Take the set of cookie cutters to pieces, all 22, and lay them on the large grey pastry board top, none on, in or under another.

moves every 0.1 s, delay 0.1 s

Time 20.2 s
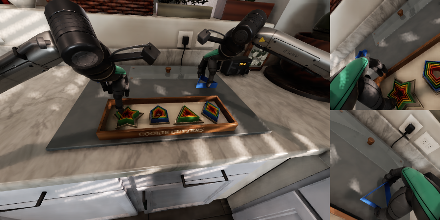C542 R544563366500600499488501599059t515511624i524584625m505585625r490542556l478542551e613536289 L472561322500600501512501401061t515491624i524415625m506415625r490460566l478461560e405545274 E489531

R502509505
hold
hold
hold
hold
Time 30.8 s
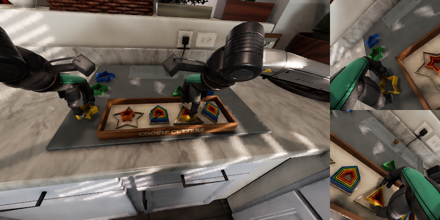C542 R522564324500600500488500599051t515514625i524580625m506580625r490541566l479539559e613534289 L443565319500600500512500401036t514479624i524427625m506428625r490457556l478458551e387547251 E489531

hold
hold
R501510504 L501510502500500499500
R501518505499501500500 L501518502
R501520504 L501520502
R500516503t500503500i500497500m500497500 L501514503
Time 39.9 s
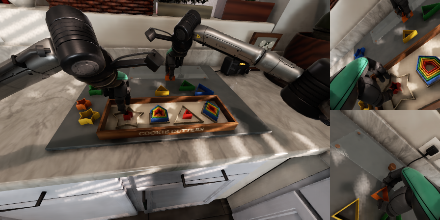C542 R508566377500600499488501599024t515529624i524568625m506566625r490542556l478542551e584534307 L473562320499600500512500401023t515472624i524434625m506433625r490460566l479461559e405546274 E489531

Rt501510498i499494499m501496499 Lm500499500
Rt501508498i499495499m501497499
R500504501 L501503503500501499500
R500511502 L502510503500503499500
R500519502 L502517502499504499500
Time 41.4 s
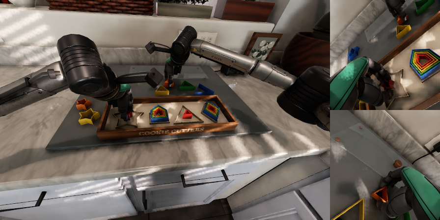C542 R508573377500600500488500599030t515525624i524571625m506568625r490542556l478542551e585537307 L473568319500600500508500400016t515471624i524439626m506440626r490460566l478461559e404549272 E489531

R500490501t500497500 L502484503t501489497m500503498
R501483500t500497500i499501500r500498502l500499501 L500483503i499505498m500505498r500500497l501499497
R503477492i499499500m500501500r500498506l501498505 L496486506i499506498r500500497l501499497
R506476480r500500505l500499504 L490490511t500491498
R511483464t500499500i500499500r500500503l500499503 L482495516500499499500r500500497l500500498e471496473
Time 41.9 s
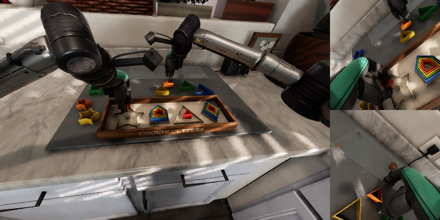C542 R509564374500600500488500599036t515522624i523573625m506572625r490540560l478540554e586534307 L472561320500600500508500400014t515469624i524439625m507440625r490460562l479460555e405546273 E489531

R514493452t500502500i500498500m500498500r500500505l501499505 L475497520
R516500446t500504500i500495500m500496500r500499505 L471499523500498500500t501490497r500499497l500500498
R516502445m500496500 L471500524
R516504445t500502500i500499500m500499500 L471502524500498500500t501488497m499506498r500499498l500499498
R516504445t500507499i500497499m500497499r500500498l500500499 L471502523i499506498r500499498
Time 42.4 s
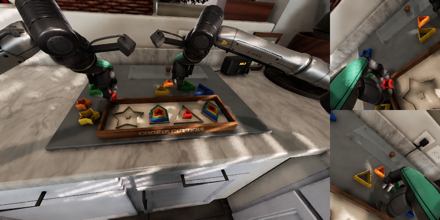C542 R516560346500600501488499599028t515525624i523569625m506569625r490540566l479539560e604533297 L457559331500600500510500401014t515468624i524440625m506440625r490459558l479460552e398545268 E489531

R515503449t500499500i500499500m501500500r501500500l500501500e508489493 L472501521t501487496i499507498m499507497
R514504455t500504499i500497499m500497499r500500499l500500499 L476503519500499500500m500507497r499499499l500499499
R511508466t500498501i500500501m500500501r500500501l500500501 L482513516r499499499
R508512477t500503500i500499500m500499500l500499500 L488522512r499498499
R504510490t501508499i500497500m500497500r500500498l500500498 L494519508
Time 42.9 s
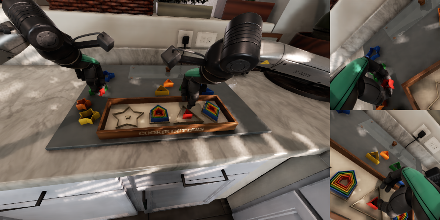C542 R521562326500600501488499599024t515528624i523567625m506567625r490540565l479539559e612532290 L446562338500600500511500401013t515468624i524440625m506440625r490458556l478458551e396546265 E489531

Rt500498500i500501500m500501500r500500501l501500500 Lt501492497i499504498m500505498
Rr500500501l500500501
Lt501491498i499504499
R501504502499501501500 L501503502m500504498
R501511501499503501500 L501510502
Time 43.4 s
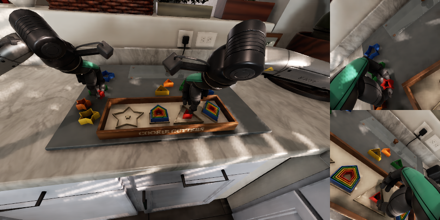C542 R522563323500600500489500599027t515526624i523568625m506568625r490540566l478539560e614533288 L445565339500600500512500401014t515469624i524440625m506440625r489457556l478458551e395547263 E489531

R501518501499505500500 L501518503
R500520501 L501519503
R500516502t500502500i500498500m500498500 L501514503
R501511502t500504500i500495500m500496500 L501509502
R501506502t500504500m500496500 L501506502t500493498i499504499m500504499
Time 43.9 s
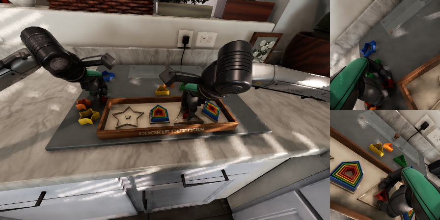C542 R522570323500600500493500600025t515527624i523567625m506567625r490540566l478539560e613535289 L446571339500600500512500401014t515468624i524440626m506440625r489457556l478458551e395550262 E489531

Rt500504500i500495500m500496500 Lt500498500i500501500m500501500
Rt500503500i500495500m500496500 L500502503t500501500i500499500m500499500
R501500502t500503500i500495500m500496500 Lt500501500i500499500m500499500
R501497502t500498500i500499500m500495500 L501501503t500502500i500498500m500498500
R501492502m500495500 L501500503t500502500i500497500m500497500
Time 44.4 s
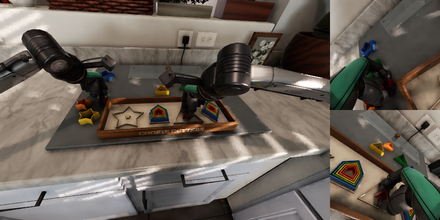C542 R522570323500600500493500600016t515530624i524560626m506561625r490540566l478539560e613535289 L445572339500600500512500401017t515470624i524438626m506439625r489457556l478458551e394550262 E489531

R501488502t500499500m500495500 L501497503t500504500i500495500m500495500
R501485502t500502500i500499500m500499500 L501490503e485491481
R502485504t500508499i500496499m500499499r500500499l501500499 L502482502t500501500m500498500r500501502l500501501
R506487512t501512497i499494498m500498498r500500497l501500497 L509476500t500505500i500494500m500494500r500502506l501502506
R510492522m500496498 L519476498t500510500i499489500m500489500r500502504l500502504
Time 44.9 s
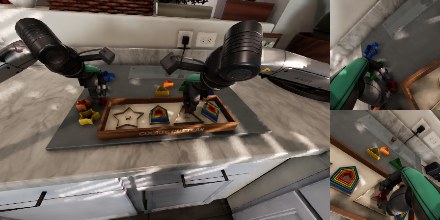C542 R523562325500600500493500600014t515530624i524559625m506559625r490540565l479539559e613533289 L447565339500600500512500401027t515474624i524432626m506433625r490458558l478460552e395547264 E489531

R517496537t501511497i499494498m500494497r500500497 L532483494t500515500i499485500m500484500r500502507l501502504
R523498550500499501500t501509498m500494498r500500497l501501497 L542493491t500517500i500483500m500483500l501501503
R525500556500498501500t501510497i499494498 L547500489t500513500r500500505
R525501557t501512496i499494498r500500497 L548501489r500500502e504498504
R525502556500499500500t501514496i498493498m499493497r500500497l500500498 L548502489l500500501e506497506
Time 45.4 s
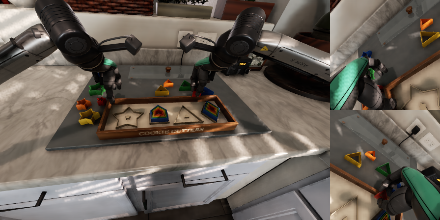C542 R533560348499600499491501600013t515531624i524559625m507558625r490540561l479540555e614534288 L466560332500600500512500401067t515494625i524412626m507412626r490460565l479461558e405545274 E489531

R525502556500498500500t501514496l500500498 L548501489l500500501e508498507
R525502556r500501497l500500498 L548501488e508492507
R524502556501499500500l500501498 L547501489500500499500l500499501e505479505
R522502552501499500500 L544501490e503476503
R520504547 L539502491e503479502
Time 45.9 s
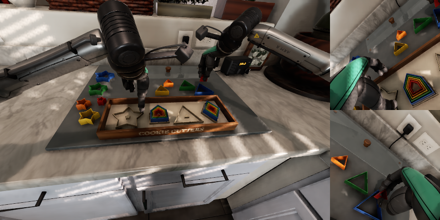C542 R545560372500600499490501599012t515532624i524559625m506558625r490541557l479540552e610534291 L487560326500600501512501401069t515495624i524412626m507412626r490460566l478461559e416540281 E489531

R515513537501499500500i499492497r499501499l500501499 L531505493499500499500e497483498
R510523527 L522510496e492492496
R505518515 L512507500
R502510507i498493498r500502499
Rt500509498i499495499m500496498
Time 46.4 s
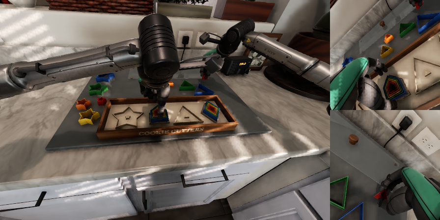C542 R551566385500600500489500599011t515532624i524558625m506558625r490542556l478541551e605536296 L499562322500600500512500401069t515495624i524412626m507412626r490460566l478461559e424533286 E489531

hold
R500503502 L501503502
R500511503 L501510503
R500518503500499500500 L501518504
R500519503 L501520504
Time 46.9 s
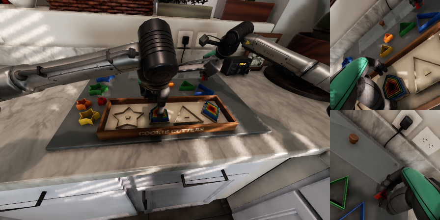C542 R550568385500600500489500599012t515531624i525558626m506558625r490543556l478541551e605537296 L498565323500600500512500401069t515495624i524412626m507412625r490460566l478461559e424534286 E489531

R500514503 L501516503t500498500i500501500m500503500
R500509503 L502510502t500492500i500507500m500508500
R500507502499500500500t501507498i499496499m500496499 L502505502t500488500i500510500m500511500
R501504502t500502500i500499500m500499500 Li500510500m500505500
Rt500499500i500501500m500501500 Lt500498500i499499500m500502499
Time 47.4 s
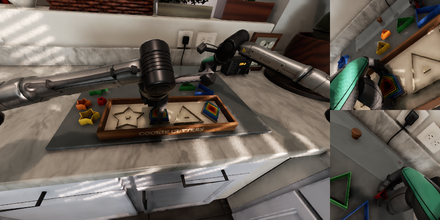C542 R550573385500600500488500599012t515531624i525559626m506558626r490543556l478541551e606539295 L498570323500600500512500401058t515490625i525417626m506416626r490460566l478461559e423537285 E489531

Rt500499500i500501500 L502500502t501493500i499500500m500504499r500500498l501500498
R500501503t500498500i500502500m500502500 L502498502t501487499i499503499m500507498r500500497
R500500503t500498500i500503500m500503500 L502492502l501500497
R500498502t500495500i500507500m500508500r500499501l500499501 L502487502t501487498i499508499m500510498r500500497
R501491502t500496500i499507500r500499502l501497503 L501484502t501486499i499509500m500510499r500500497l501500498
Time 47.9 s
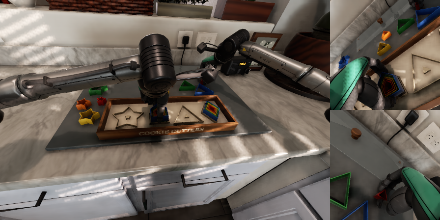C542 R550572385500600500488500599020t515528625i525563626m506562626r490543556l478541551e606539295 L499566322500600500512500401056t515488624i524416625m506417625r490460563l479461556e423536285 E489531

R500482501t500501500i499502500m500502500r500498506l500499504 L501483504l501500498
R499476496500503500500t500497500i499505500m501505500r500499504l500499503 L496486509r500500497l500500498
R498476489499507500500t500491500i500509500m501510500r500499507l500501504 L490491515
R498484479499512500500t500485500i500515500m501515500r500499505l501499504 L482495524t500484498i499506499r500499497l500500498e467497484
R497493472500515500500t500486500i500514500m500514500l501500504 L476497531e465498482
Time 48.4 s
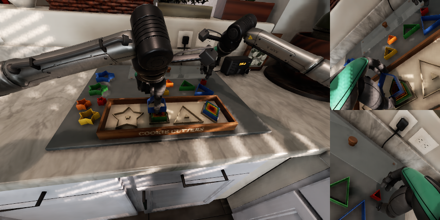C542 R550561380500600500497500600042t515518625i524575626m507575626r490541564l478540557e607535294 L494560327500600500512500401056t515489625i524418626m506419626r490460559l479461554e422533285 E489531

R497500467500517501500r500500502l501499502 L472499535e464501481
R497502467499518501500r500500501l500500501 L472501535r500499499l500499499e466503481
R496503467498518500500l500500501 L472502535
R495503467499518500500 L472501536
R496503466499518500500 L472502536r500499499l500499499
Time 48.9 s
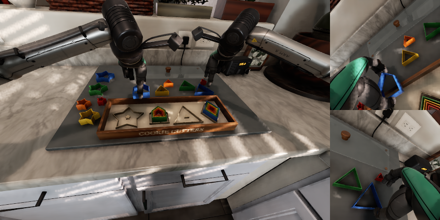C542 R548561364500600501525499597060t515510625i524584626m506584626r490540566l479539559e611534291 L481559342500600499512499401056t515488624i524418625m506419626r490459557l478460552e416533282 E489531

R497503466499518500500e492490507 L472501535
R496503466498518500500e489489510 L472501535
R496503466498518501500e488490511 L472501535r499499499
R496503467498518501500e484486513 L472501536
R496503467499518500500e483479513 L473501536
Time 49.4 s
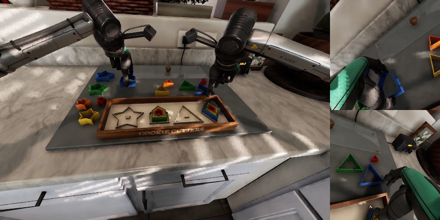C542 R546561344499600501557500582060t515509625i524584626m506584626r490540566l479539560e612532289 L465559361501600499512499401056t515488624i524418625m506419626r490458556l478459551e415534281 E489531

R496503469499517500500e482471512 L475501533
R497503473499515500500e483466510 L477503530
R498507480498511500500e483470510 L483513524
R499510487498508500500e482476509 L489522518
R500509494 L496519511
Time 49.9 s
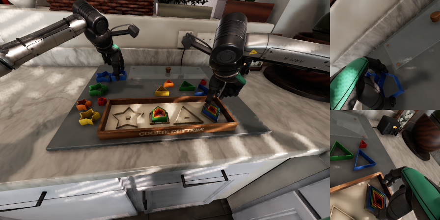C542 R544562332500600501574499568060t515509625i524584626m506584626r490540566l479539560e611524290 L454562372501600499512499401056t515488624i524418625m506419626r490457556l478459551e417535283 E489531

hold
hold
L501501503
R500504502 L501503503
R500511504e483489511 L501511504
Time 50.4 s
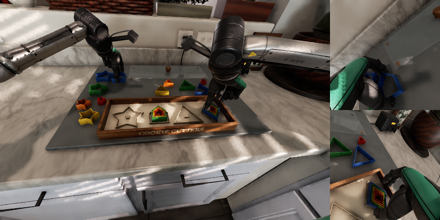C542 R544563330500600500575500566060t515509625i524584626m506584626r490540566l479539560e611521289 L454565373501600500512500401056t515488624i524418625m506419626r490457556l478459551e417536282 E489531

R500519505499501500500e483487511 L501518504500500501500
R500520505e484488511 L501518504
R500517503t500502500i500499500m500497500e485488510 L501515503
R500510503t500508500i500493500m500491500e487485508 L500509503
Rt500511500i500490500m500489500e486485508 L500507503t500489499i499505500m501506499
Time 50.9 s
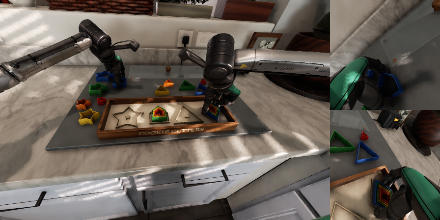C542 R544570331500600500576500565055t515512625i524582626m507580625r490540566l479539560e610520290 L454572373500600500512500401056t515488624i524418625m506419626r490457556l478459551e416539282 E489531

R502504502t500510500i500490500m500495500 L501503504t500496500i500502500m500502500
Rt500499499i500499499m500499499e486485507 Lt500501500i500499500m500499500
R501501502t501505499i499497499m500496499r500500499l500500499 L501502504t500501500i500499500m500499500
R500498502t501512498i499495498m499494498r500500497l500500497e485481506 L501501504t500501500i500498500m500498500
R500493502t501516498i499493499m499493498l501500497e486477504 L501500504t500502500i500497500m500497500
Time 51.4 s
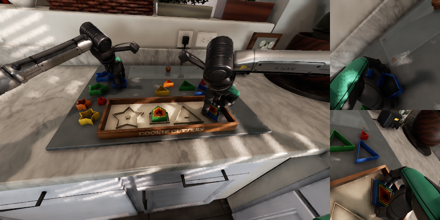C542 R544570331500600500576500565049t515514624i524578625m507578625r490540566l479539559e609517289 L454572373500600500512500401059t514491624i525416625m506417626r490457556l478459551e416539282 E489531

R501488502r500500497e486474502 L501498503t500505500i500494500m500494500r500501501l500501501
R501484502t501515498i500492499m500493498r500500497l501501497e486476502 L501490503i499495500r501503503l500501504
R502483503m500493499e485477502 L502482502i499498500r500502506l500501503
R505486512r500500497e486477501 L508476496t501501500m501499500l501501506
R510491523r500500497l500500498e487481502 L516476487r500500503l501501504
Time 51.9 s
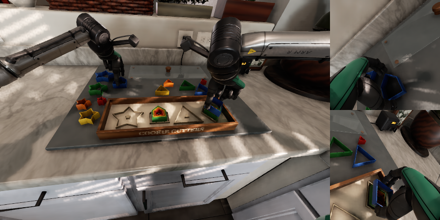C542 R544563331500600500576500565048t515515624i524577625m506577625r490540561l479540555e609511287 L454566373500600500512500401069t514495624i524411625m506411626r490460560l478460554e416537282 E489531

R516495538e488488505 L527483475r500500502l501501504
R521497550r500501497l500500498e487492508 L536492465t500498500i500503500m500503500r500500504
R524499556 L540499460t500495500i500505500m500505500
R524501557 L541502459499500499500i500505500l500500501e478499486
R523502557t501515498r499501499l500501499 L542502459t500499500i500501500m500501500e481498488
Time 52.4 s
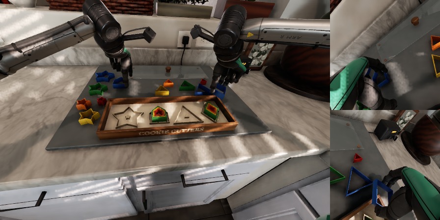C542 R554560352500600499576501565047t515515624i524577625m506577625r490541557l479540552e608510287 L469560356500600501512501401063t515493625i524415625m506414626r490460565l479461559e414534281 E489531

R523502558 L542502458t500494500i500504500m500503499r500500499l500500499e486498491
R523502558 L542503458t500499500i500501500m500502499r500500501l501500500e490499494
R523502557r500502499l500501499 L541502459t500493500i500504500m500504499r500500499l501500499e493498496
R522503553 L538502462t500501500i500499500m500499500r500500501l501500501e495498497
R519504548 L535502466e497498498
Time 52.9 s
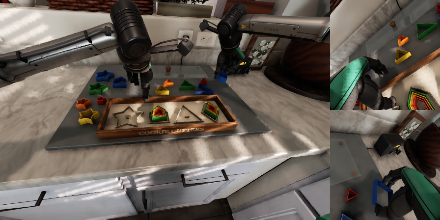C542 R567560382500600499576501565047t515515624i524577625m506577625r490543556l478542551e597513297 L491560331500600501512501401054t515487625i524419625m506418625r490460565l479461559e419533283 E489531

R514513538 L527507474e495501497
R509523528 L519511483e489503495
R504520517 L510508493t500501500
L505504499
hold
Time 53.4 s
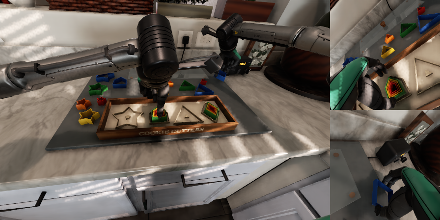C542 R571566393500600499576500565047t515515624i524577625m506577625r490543556l478542550e591517302 L498562322500600501512501401058t515490625i524417625m506416625r490460566l479461560e424533285 E489531

R500502503
R500504503 L502503503
R500512504 L502510503
R500519504 L503518503499499500500
R500519504500500501500 L502519503
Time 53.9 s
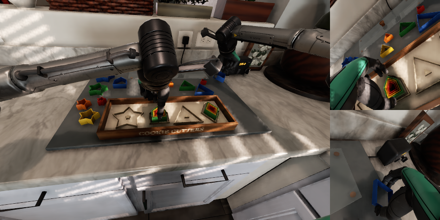C542 R571569393500600500576500565047t515515624i524577625m506577625r490543556l478542550e591518302 L499566322500600500513500401058t515490625i524417625m506416625r490460566l479461560e424535286 E489531

R500514504 L502515503500499500500t500497500i500503500m500502500
R500510503 L502510502t500492500i500509500m500508500
R500507503t501512499i499495500m500494499 Lt500489500i500511500m500512500
Rt500504500i500498500m500498500 Lt500497500i499502500m500502500
R500502504t500499500i500501500m500501500 Lt501492499i499505500m500501500r500500498l500500498
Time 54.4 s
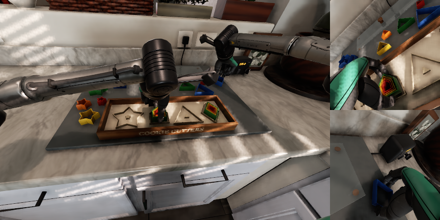C542 R571573393500600500576500565048t515514624i524577625m506577626r490543556l478542550e591520302 L499569323500600501514501401049t515486625i525420626m506423625r490460566l479461560e424537286 E489531

Rt500499500i500501500m500501500 L501502502t501486498i498507499m500502499r500500497l500500497
R500501504t500498500i500502500m500502500 L501499502i499508499m500504499l501500497
R500501504t500498500i500502500m500503500 L501494503t501485498i499511499m500506499r500500497l501499497
R500498504t500495500i500505500m500506500r500499501l500499501 L501488503i499510499m500507499r500500497
R500491503t500497500i500505500r500499502l501497503 L502484503l500500498
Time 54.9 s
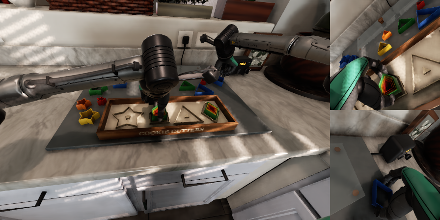C542 R571572393500600500576500565055t515511624i524581625m507581626r490543556l478542551e591519302 L499566322500600500514500401046t515483624i525422626m506422625r490460562l479460556e424535286 E489531

R499482501r500498506l500499504 L501482503t501486498r500500497l500500498
R496477493r500499504l500499503 L497485508
R491476482r500499507l501500506 L492491513r500499497l500499498
R485484467r500499505l501499504 L485495521
R480493455t500503500i500497500m500497500l501499504 L479497528e465499483
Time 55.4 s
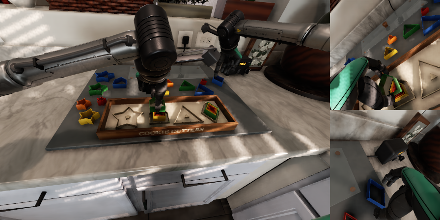C542 R569562387500600501576500565061t515509624i524584625m507584626r490541563l479539557e594515300 L496560325500600500513500401046t515483625i525422626m506423625r490460559l479460553e424533286 E489531

R477500449i499499500m500498500l500500502 L477499531r500499498l500499498e464500482
R476502448t501508500i499496500m500496499r500500499l500501500 L476501531e466501482
R477503447t500503500m500498500r500500501l500500501 L476502531500501500500
R477503447t500504500i500497500m500497500r500500501l501500500e506486488 L476501532r499498499
R477503447t500499500i500499500m500499500l500500501e500485492 L476501532
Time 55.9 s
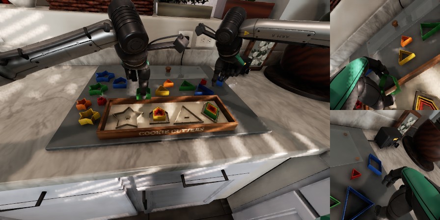C542 R556561358500600501576499565051t515515624i523580625m506580625r490540566l479539560e607511289 L482559341500600500513500401046t515483625i525422626m506423625r490458556l478459551e417533282 E489531

R477503448e496484495 L476501532
R479503451 L478502530
R481504457 L481504526
R486508467 L486513521500501500500
R491511478 L490521515
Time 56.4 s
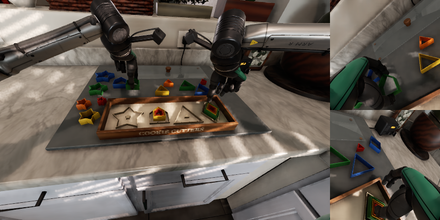C542 R546561335500600501576499565051t515514624i523580625m506580625r490540566l478539560e609510286 L472560353500600500512500401046t515483625i525422626m506423625r490457556l478459551e415534282 E489531

R496509490 L495519510
R499505498
hold
hold
R500510503 L501510502
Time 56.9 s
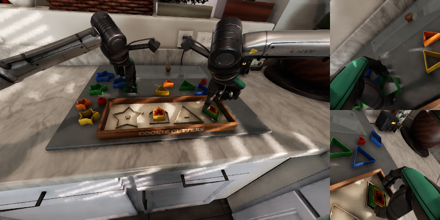C542 R544563331500600500576500565051t515514624i523580625m506580625r490540566l478539560e609510286 L470565356500600500512500401046t515483625i525422626m506423625r490457556l478459551e414537281 E489531

R500518503 L501518503
R500520503 L501520503
R500516502t500503500i500497500m500498500 L501514504
R501510502500501500500t500508500i500492500m500492500 L501509503
R501505502t500505500i500495500m500495500 L501506502t500489498i499506499m500505499
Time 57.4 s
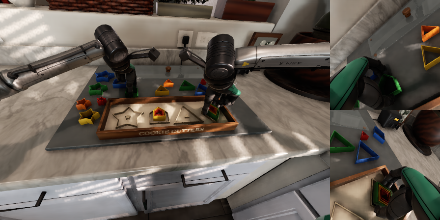C542 R544570331500600500576500565046t515516624i523577625m507578625r490540566l478539560e608512288 L470571356500600500512500401046t515483625i525422626m506423625r490457556l478459551e414540280 E489531

R501503502t500504500i500499500m500498500r500500499l500500499 Lt500496500i500502500m500502500
Rt501508498i500498499m499496498r500500497l501500497 L501504503t500501500i500499500m500499500
R500501502t501512498i500496499m499494498 Lt500501500i500499500
R501498502r500500497 L501503503t500502500i500498500m500498500
R501492502r500500497l501500497 L501501503t500502500i500498500m500497500
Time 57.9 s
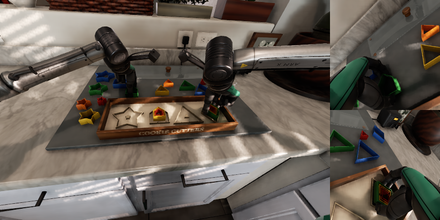C542 R544570331500600500576500565040t515521624i524576625m506576625r490540563l479539557e608512288 L470572356500600500512500401050t515486625i525420626m506421625r490457556l478459551e413540280 E489531

R501488502t501513498i499492499m500493499 L501497503t500506500i499494500m500494500r500501501l500501501
R500484502r500500497e486480502 L501490503t500505500i499496500r500501502l501502503e480492487
R502484503m500493499r500500497l500500498 L502482502m500497500r500502506l501502505e480488487
R506486509l500500498 L506476497t500501500r500501504
R512491518r500501497l500500498 L513475490
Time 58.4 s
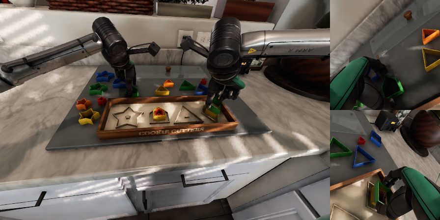C542 R544563331500600500576500565040t515521624i523575625m506575625r490540559l479539554e608509286 L470566355500600500512500401060t515491625i524416626m506416625r490459560l479461555e414537281 E489531

R519495529t500511498i500494499m500495499l500501498 L522483480r500502503l500500502
R526498538t500509498i500495499m500496499 L529493473t501498500i500502500m500503500r500501505l500500504
R529500542500499500500t500510498r499501499 L532499469t501495500i500505500m500505500
R529501543t501512498i499494499m500495499l500501499 L533500468e487497492
R528501543t501513498m500494499r499501499 L532501467t500499500i499500500m501500500e488496493
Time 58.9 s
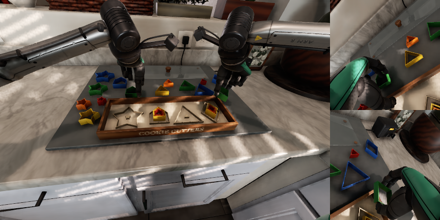C542 R557560349500600499576500565040t515520624i524575625m506575625r490541557l479541551e611512285 L484560340500600501512501401053t515487625i524420626m506420625r490460566l478461560e417534282 E489531

R527501542t501514497i499493499r500502499 L532502468t500495500i499502500m500502500r500500499l501500499e491497495
R526502539l500501500 L530502470499500499500t500499500i500501500m500501500r501500500l501500500e492499496
R523504536 L527502474t500497500i500503500m500502500
R517513529m500493498 L521506481t500501500i500501500r500500501
R511521521 L515510488
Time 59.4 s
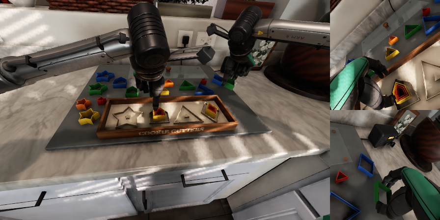C542 R568561365500600500576500565040t515521624i524575625m506575625r490543556l478542551e610513287 L496560325500600501512501401048t515485625i524421626m506421625r491460566l479461559e422533285 E489531

R505519511 L508508495
R502510506 L504504500
hold
R500502502
hold
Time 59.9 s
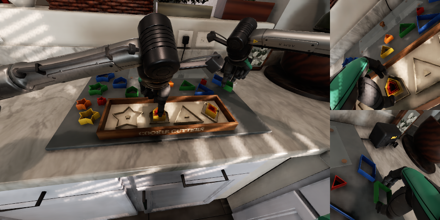C542 R571566368500600500576500565040t515521624i524575625m506575625r490543556l478542551e609516289 L499562322500600500512500401049t515486625i523422626m506421625r490460566l479461560e424534286 E489531

hold
hold
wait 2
R500510503 L502510503
R500518503 L502518504
R500520503 L502520504
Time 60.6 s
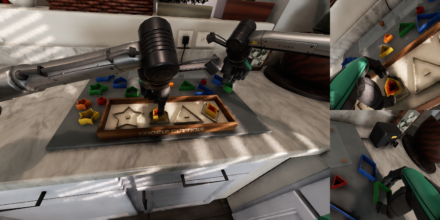C542 R570569369500600500576500565040t515521624i524575625m506575625r490543556l478542551e609516289 L499566322500600500512500401049t515486625i523422626m506421625r490460566l479461560e424535286 E489531

R500515503 L502515503t500497500i500503500m500502500
R500510502 L502510502t500492500i500509500m500508500
R500507502t501510498i500494499m500495499 L502506502t500488500i500511500m500511500
Rt500503500i500498500m500498500e496490500 Lt500495500i500503500m500501500r500500499
R499502503t500499500i500501500m500501500 L501504503t501489498i500502499m500501499r500500497l500500498
